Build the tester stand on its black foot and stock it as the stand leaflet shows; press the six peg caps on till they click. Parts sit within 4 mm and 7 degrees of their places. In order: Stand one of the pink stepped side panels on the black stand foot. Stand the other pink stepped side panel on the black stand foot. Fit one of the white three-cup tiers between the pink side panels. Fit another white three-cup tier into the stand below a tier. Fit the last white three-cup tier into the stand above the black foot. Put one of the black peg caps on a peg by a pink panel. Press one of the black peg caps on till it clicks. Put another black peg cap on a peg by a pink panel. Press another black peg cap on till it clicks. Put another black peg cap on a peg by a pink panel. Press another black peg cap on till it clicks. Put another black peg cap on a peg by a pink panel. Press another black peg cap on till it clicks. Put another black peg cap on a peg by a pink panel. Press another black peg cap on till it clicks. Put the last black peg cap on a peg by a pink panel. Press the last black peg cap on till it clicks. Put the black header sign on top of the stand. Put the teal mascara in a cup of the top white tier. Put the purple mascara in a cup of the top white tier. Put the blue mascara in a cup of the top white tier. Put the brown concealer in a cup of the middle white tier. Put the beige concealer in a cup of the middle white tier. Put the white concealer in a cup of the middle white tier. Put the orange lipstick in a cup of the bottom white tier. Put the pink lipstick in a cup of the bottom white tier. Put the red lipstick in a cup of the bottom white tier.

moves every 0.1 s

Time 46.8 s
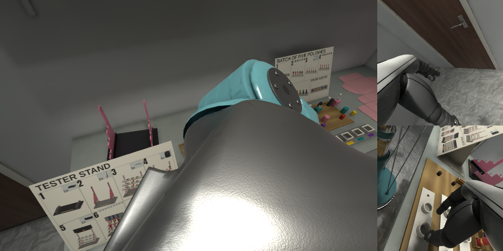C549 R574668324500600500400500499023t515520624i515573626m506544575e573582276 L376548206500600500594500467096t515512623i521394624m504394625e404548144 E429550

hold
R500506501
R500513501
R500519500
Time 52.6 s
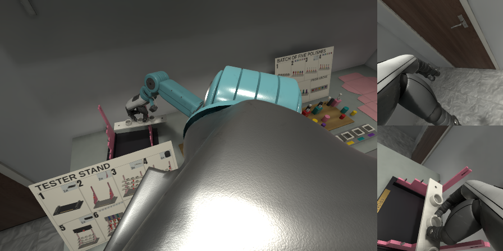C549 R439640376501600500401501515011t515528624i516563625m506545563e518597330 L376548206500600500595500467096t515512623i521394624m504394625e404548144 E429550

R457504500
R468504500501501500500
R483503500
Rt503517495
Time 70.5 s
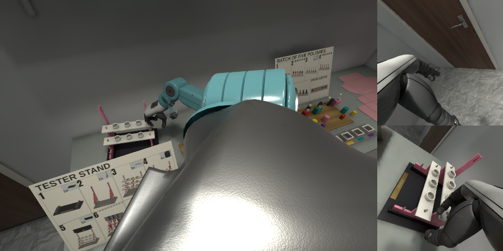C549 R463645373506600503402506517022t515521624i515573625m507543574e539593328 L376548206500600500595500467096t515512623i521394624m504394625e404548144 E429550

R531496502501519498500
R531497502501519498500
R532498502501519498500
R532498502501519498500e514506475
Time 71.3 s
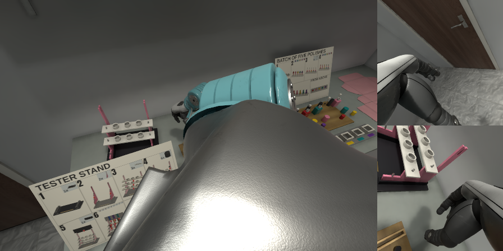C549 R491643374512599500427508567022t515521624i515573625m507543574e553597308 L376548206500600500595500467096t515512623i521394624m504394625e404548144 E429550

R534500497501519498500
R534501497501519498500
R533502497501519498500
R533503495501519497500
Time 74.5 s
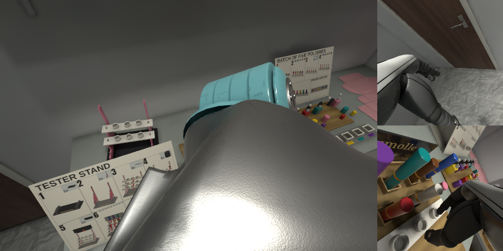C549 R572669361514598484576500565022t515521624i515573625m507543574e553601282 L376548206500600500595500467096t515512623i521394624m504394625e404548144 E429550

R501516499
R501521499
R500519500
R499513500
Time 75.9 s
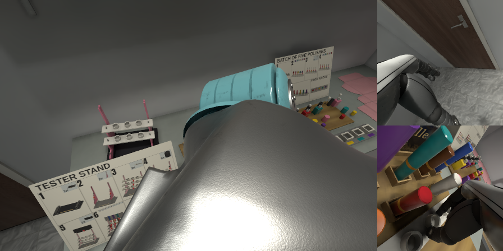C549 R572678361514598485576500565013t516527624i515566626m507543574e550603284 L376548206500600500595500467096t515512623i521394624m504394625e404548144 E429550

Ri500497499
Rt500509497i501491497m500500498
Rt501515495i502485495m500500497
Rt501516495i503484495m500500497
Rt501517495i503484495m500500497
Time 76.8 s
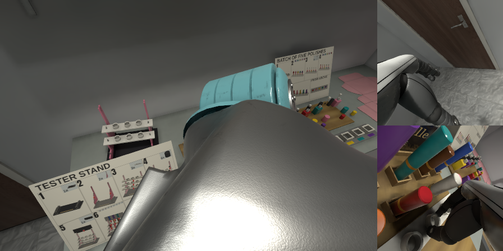C549 R572678361514598485576500565010t516529624i516564625m507544568e550603284 L376548206500600500595500467096t515512623i521394624m504394625e404548144 E429550

R500498500m500500497
R500492501
R501483499m500500497
R500473492
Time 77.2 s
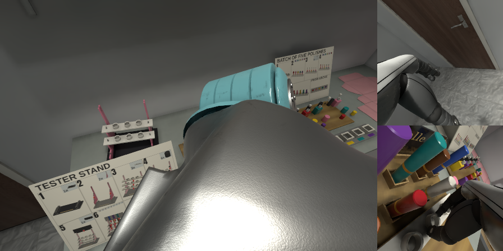C549 R572674361514598485576499565010t515529624i516564625m507544565e551602283 L376548206500600500595500467096t515512623i521394624m504394625e404548144 E429550

R500466484
R497462480500497500500m500501499e516486474
R493462482500492500500e526478477
R482467492499487500500e525479486
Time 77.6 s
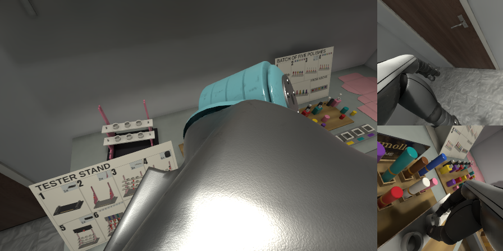C549 R571659354515598486573499569011t515529624i516564625m507544563e558597273 L376548206500600500595500467096t515512623i521394624m504394625e404548144 E429550

R473472503499483500500
R467475510499481500500
R465477512499480500500
R465479512500481501500
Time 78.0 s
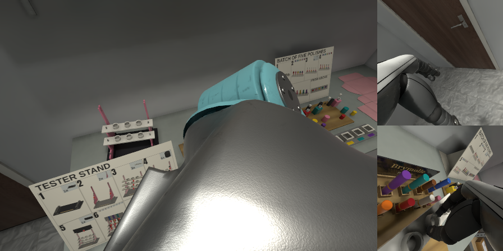C549 R558648357519598489552499585011t515529624i516564625m507545563e563592273 L376548206500600500595500467096t515512623i521394624m504394625e404548144 E429550

R465481512500481501500
R466484511500481500500e509493514
R465487510500480500500
R465488508500480500500
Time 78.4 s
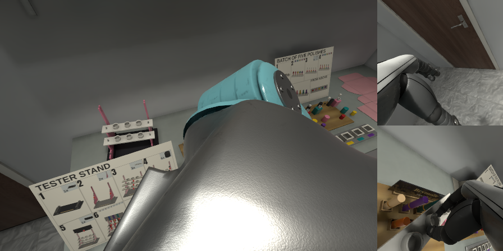C549 R543641362521598495526499597011t515529624i516564625m507545563e566590278 L376548206500600500595500467096t515512623i521394624m504394625e404548144 E429550

R466488506500481501500
R465490504500481501500
R465491503500481501500
R465493502500481500500t503516495
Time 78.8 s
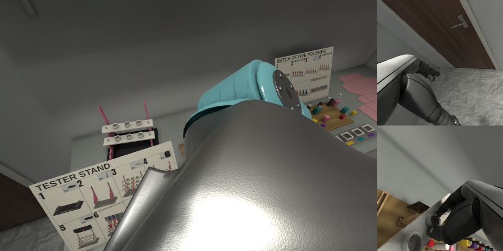C549 R529637364521598501498499600011t515529624i516564625m507545563e568589284 L376548206500600500595500467096t515512623i521394624m504394625e404548144 E429550

R466495502500481500500
R465496501500480501500e499500516
R465496499500480501500
R466496497500481500500
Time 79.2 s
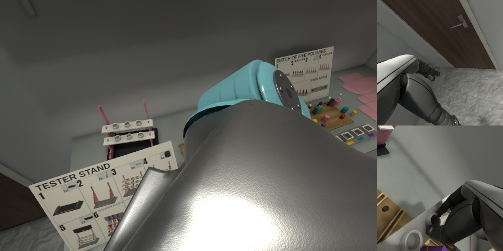C549 R512635365520598508466499594011t517529624i516564625m507545563e568588293 L376548206500600500595500467096t515512623i521394624m504394625e404548144 E429550

R468497496499481500500
R469497497499481500500
R470497496500481500500
R469498495500480501500
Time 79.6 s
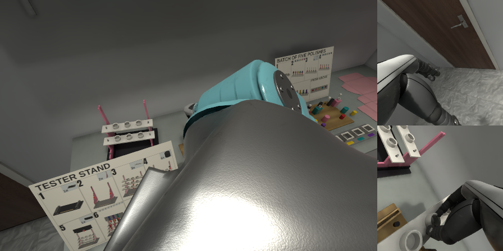C549 R501634363518598512445500583011t517529624i516564625m507545563e568587300 L376548206500600500595500467096t515512623i521394624m504394625e404548144 E429550

R470499496500480501500
R470500497500481500500
R470500497500481500500t500516495
R471500497499481501500
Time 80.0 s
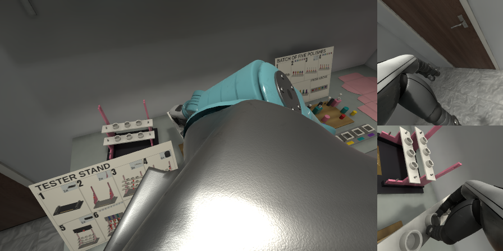C549 R488634362514598517423500564011t517529624i516564625m507545563e566584310 L376548206500600500595500467096t515512623i521394624m504394625e404548144 E429550

R472500497499481501500
R473500496500481500500e493487530
R472501495500480500500e491487530
R472501495500480500500e488488529
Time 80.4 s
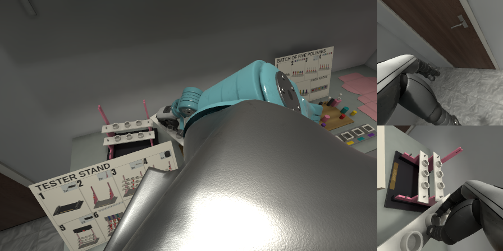C549 R475634361509598519408500540011t516529624i516564625m507545563e563580322 L376548206500600500595500467096t515512623i521394624m504394625e404548144 E429550

R472500495500481501500e486488528
R471500495500481501500
R470501495499481500500
R469501495499480500500
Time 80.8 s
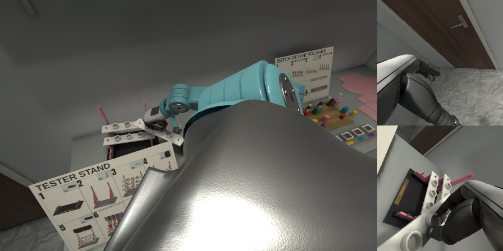C549 R463634359503598521401500513011t516529624i516564625m507545563e555574335 L376548206500600500595500467096t515512623i521394624m504394625e404548144 E429550

R469501495500480501500
R469503495500481501500
R469506496500481500500
R469508497500481500500
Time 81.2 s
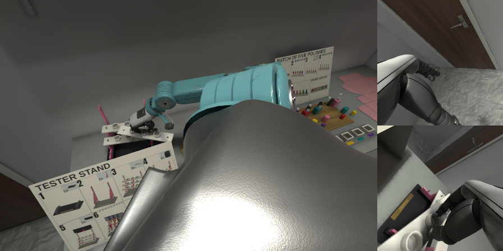C549 R449636357497598521401500484011t516529624i516564625m507545563e543568347 L376548206500600500595500467096t515512623i521394624m504394625e404548144 E429550

R469511497499481500500e467508509
R467519496499481500500
R466528495500482501500
R471537496500485501500
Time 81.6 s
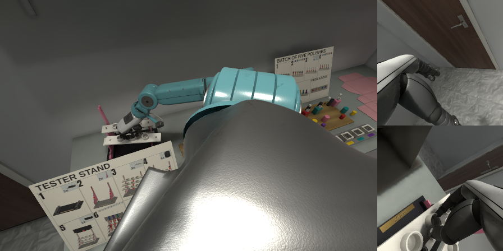C549 R434646355491598518410500456011t516529624i516564625m507545563e524580346 L376548206500600500595500467096t515512623i521394624m504394625e404548144 E429550

R480540497500489501500
R490527497
R497510499
hold
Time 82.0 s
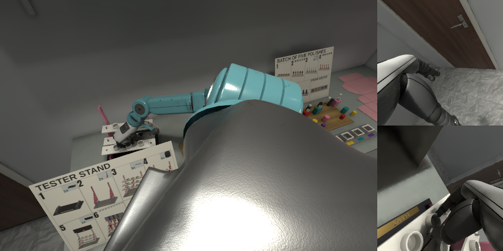C549 R430656354489598518414499450011t516529624i516564625m507545563e519584343 L376548206500600500595500467096t515512623i521394624m504394625e404548144 E429550

hold
hold
R499507500
R499514499500499500500
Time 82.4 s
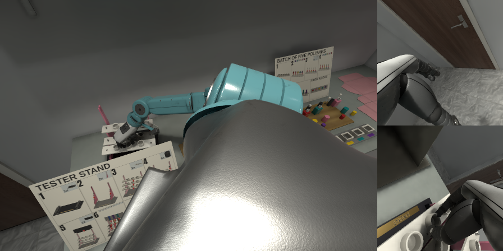C549 R430657355489598518413499450011t516529624i516564625m507545563e519585343 L376548206500600500594500467096t515512623i521394624m504394625e404548144 E429550

R499512499
hold
hold
hold
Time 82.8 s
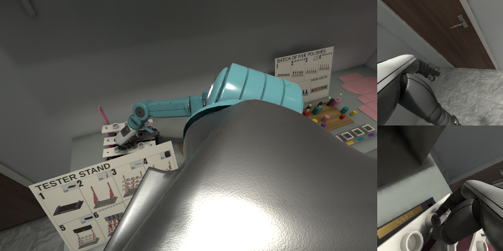C549 R429660354489598518414499449011t516529624i516564625m507545563e517586341 L376548206500600500595500467096t515512623i521394624m504394625e404548144 E429550

R499500503500501500500
R497502506499501500500
R497504506499501500500
R498505504499501499500
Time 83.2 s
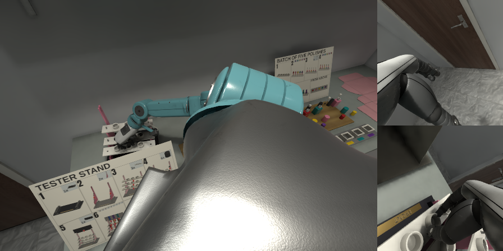C549 R429661356489598517413499450011t516529624i516564625m507545563e516587341 L376548206500600500595500467096t515512623i521394624m504394625e404548144 E429550

R499503502
hold
hold
R500501501
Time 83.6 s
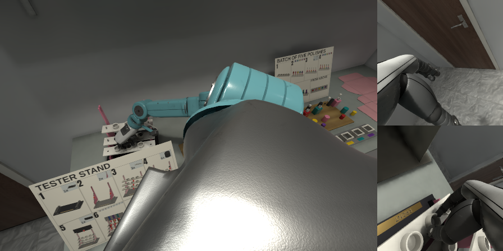C549 R428661357490598516413499450011t516529624i516564625m507545563e515587341 L376548206500600500595500467096t515512623i521394624m504394625e404548144 E429550

R501503501500501501500
R501505501
R501506500500500500500
R501507500
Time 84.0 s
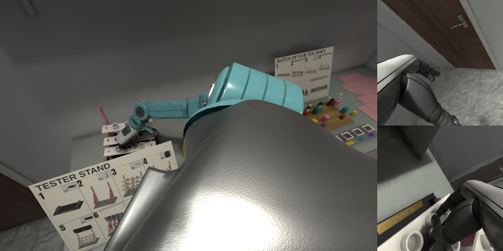C549 R429663357489598516413499451011t516529624i516564625m507545563e514588340 L376548206500600500595500467096t515512623i521394624m504394625e404548144 E429550

R501508500
R500508499
R500508499
hold
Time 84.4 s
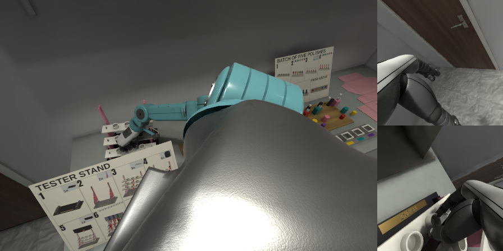C549 R429667357489598516413499451011t516529624i516564625m507545563e513590339 L376548206500600500595500467096t515512623i521394624m504394625e404548144 E429550

R501502500
hold
Rt503516495
hold
Rt501508498i501492498
Rt499500500i500499500
Rt500499500i500501500
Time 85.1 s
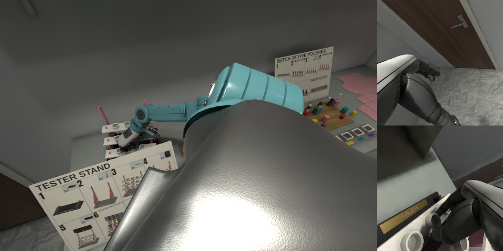C549 R429667357489598516413499451013t515527624i516566626m507545563e513590338 L376548206500600500595500467096t515512623i521394624m504394625e404548144 E429550

Rt500498500i500501500
Rt500498500i500502500
Rt500497500i500502500
Rt500495500i500506500m500499504
Rt500495500m500498507
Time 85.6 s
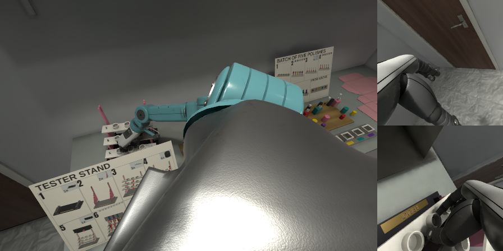C549 R429667357489598516413499451020t515523624i516572626m507543566e513590338 L376548206500600500595500467096t515512623i521394624m504394625e404548144 E429550

Rm500498507
Rm499500506
R499494500m499501505
R499483500
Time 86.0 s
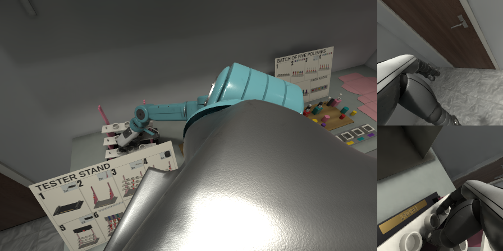C549 R429665357489598516413499451022t515521624i516573626m506543573e513590339 L376548206500600500595500467096t515512623i521394624m504394625e404548144 E429550

R503472501500501500500
R508463502500503500500
R515459505500507499500
R523460508501510499500
